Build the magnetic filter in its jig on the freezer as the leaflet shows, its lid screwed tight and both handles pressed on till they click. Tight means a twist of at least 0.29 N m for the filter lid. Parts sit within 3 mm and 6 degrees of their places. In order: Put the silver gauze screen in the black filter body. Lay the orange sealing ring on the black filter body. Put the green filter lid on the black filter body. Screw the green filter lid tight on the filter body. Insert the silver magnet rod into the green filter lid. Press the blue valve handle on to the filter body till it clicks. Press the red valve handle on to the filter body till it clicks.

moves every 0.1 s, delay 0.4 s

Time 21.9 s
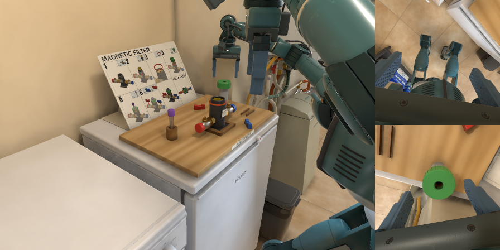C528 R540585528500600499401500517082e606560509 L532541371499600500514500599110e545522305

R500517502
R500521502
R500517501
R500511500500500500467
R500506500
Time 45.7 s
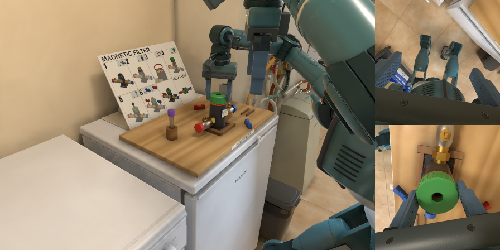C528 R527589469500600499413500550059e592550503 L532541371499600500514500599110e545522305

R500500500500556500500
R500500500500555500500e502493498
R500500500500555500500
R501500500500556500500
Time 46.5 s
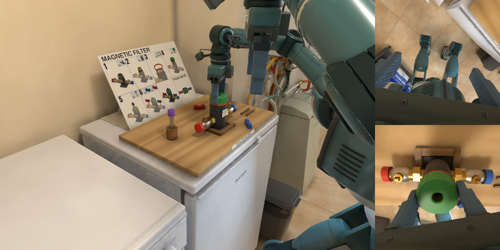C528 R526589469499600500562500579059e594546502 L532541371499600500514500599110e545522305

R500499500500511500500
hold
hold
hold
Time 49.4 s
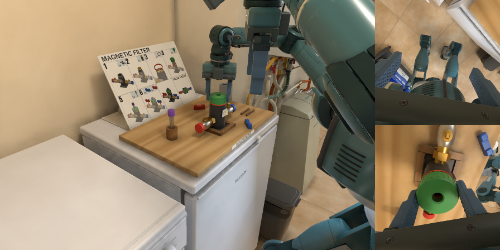C528 R526589470500600501597500476059e595542501 L532541371499600500514500599110e545522305

hold
hold
R500500500500500500507
R500496500
R500489500
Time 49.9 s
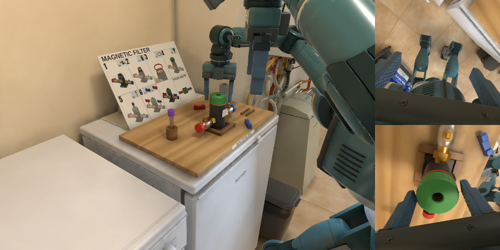C528 R526589470500600501597500476070e595542501 L532541371499600500514500599110e545522305

R500480500
R499473500
R495475497500497500500
R488482494500492500469
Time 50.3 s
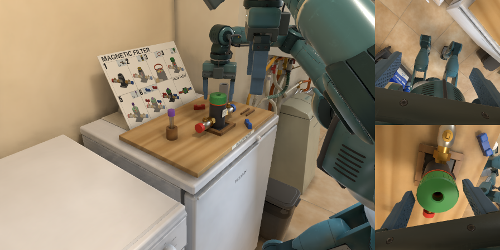C528 R526587470500600501597500476077e595542501 L532541371499600500514500599110e545522305

R477489488500485500500
R466494482500478500500
R458498479500473500500
R455501479500471500500
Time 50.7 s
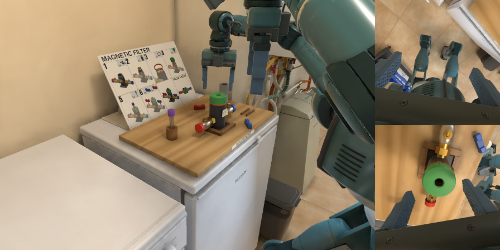C528 R524577469500600500598500482072e592538497 L532541371499600500514500599110e545522305

R454505478500471500500
R454508477500471501500
R459512479500473501500
R467516483500478501500
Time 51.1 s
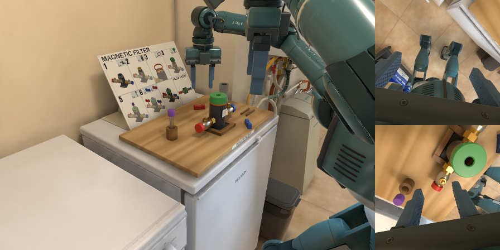C528 R506575460501600500598499521046e575535487 L532541371499600500514500599110e545522305

R478516489500485501500
R489514495500493501500
R496508499500497501500
R499503500
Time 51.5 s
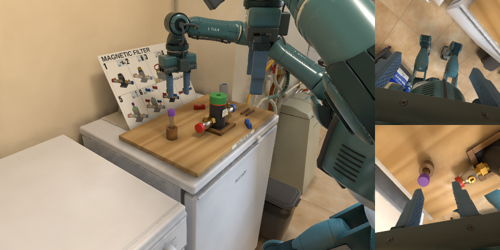C528 R489580450501600500582499557046e559539473 L532542371499600500514500599110e545522305

hold
hold
hold
hold
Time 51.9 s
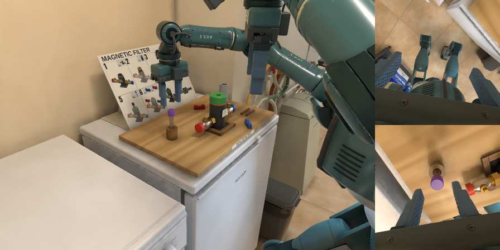C528 R486584449500600500578500563046e557542471 L532541371499600500514500599110e545522305

hold
hold
R500501501
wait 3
R500503499
R500508499
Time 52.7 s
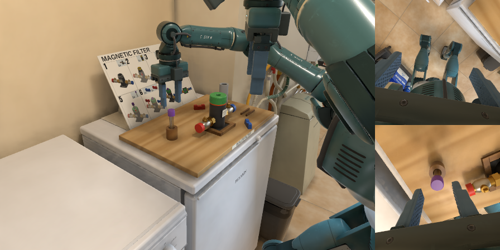C528 R486584449500600500578500563046e557542472 L532541371499600500514500599110e545522305

R501514499e501501503
R501518499
R500515499
R500510501500500500467
R500505501
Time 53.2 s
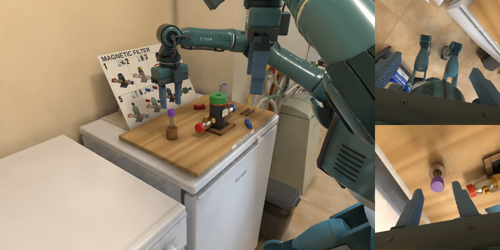C528 R486588449500600500578500563046e557542472 L532541371499600500514500599110e545522305

hold
hold
R500500500
hold
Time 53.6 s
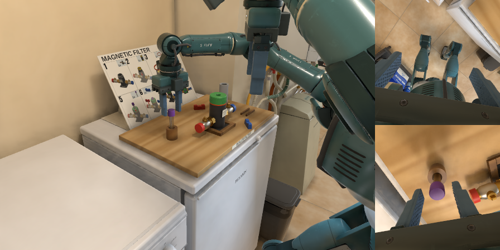C528 R486593449500600500578500563046e557544474 L532541371499600500514500599110e545522305

hold
hold
hold
R500494501
